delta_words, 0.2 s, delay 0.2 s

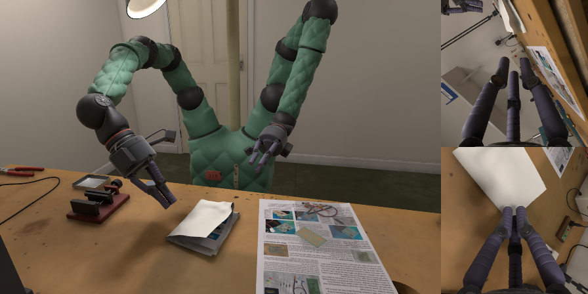R -121 288 447, 61 74 -30, 66 -68 -31, 7. L 89 292 615, -48 24 -84, 17 97 18, 18. Camera 1120, -2 36 93, 100 4 0

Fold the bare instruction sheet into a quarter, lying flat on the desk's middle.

R left 3 up 7 away 8 tipaway 0 open 1 L right 0
